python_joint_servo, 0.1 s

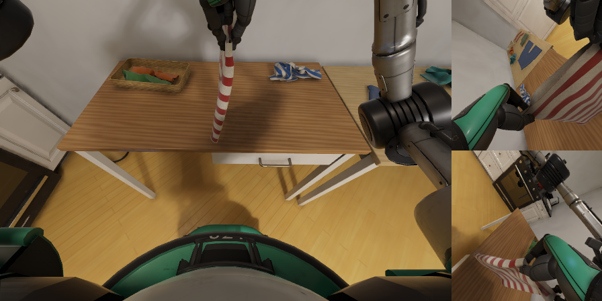R joints 75 21 -35 113 74 -99 -23, 435 1 1178, 39 -1 -92, 1 100 0, 0, tips 15 38 126, 16 52 126, 7 45 63, -10 43 56, -22 42 51. L joints 112 16 -84 52 117 -73 -57, 622 4 1181, 28 0 -96, 0 100 0, 0, tips 17 -38 126, 17 -54 126, 6 -45 63, -10 -43 56, -22 -42 51. Torso joints 267. Base. Head 0 52. Camera 118 4 1307, 53 0 -85, 0 -100 0
right.servo_j([1.310, 0.361, -0.604, 1.971, 1.298, -1.732, -0.407])
right.gripper.move(0.000)
right.move_thumb(0.015, 0.038, 0.126)
right.move_index(0.016, 0.052, 0.126)
right.move_middle(0.007, 0.045, 0.063)
right.move_ring(-0.010, 0.043, 0.056)
right.move_little(-0.022, 0.042, 0.051)
left.servo_j([1.951, 0.278, -1.464, 0.908, 2.036, -1.276, -1.002])
left.gripper.move(0.000)
left.move_thumb(0.017, -0.038, 0.126)
left.move_index(0.017, -0.054, 0.126)
left.move_middle(0.006, -0.045, 0.063)
left.move_ring(-0.010, -0.043, 0.056)
left.move_little(-0.022, -0.042, 0.051)
torso.move(0.267)
base.move(0.000, 0.000, 0.000)
head.move(-0.001, 0.906)

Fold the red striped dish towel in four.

right.servo_j([1.307, 0.364, -0.602, 1.970, 1.299, -1.731, -0.411])
right.move_thumb(0.017, 0.060, 0.117)
right.move_index(0.020, 0.032, 0.118)
right.move_little(-0.021, 0.041, 0.051)
left.servo_j([1.951, 0.270, -1.465, 0.897, 2.035, -1.278, -1.006])
left.move_thumb(0.017, -0.061, 0.117)
left.move_index(0.020, -0.032, 0.117)
left.move_ring(-0.011, -0.044, 0.055)
left.move_little(-0.021, -0.041, 0.051)
base.move(0.001, -0.033, -0.002)
head.move(0.000, 0.905)
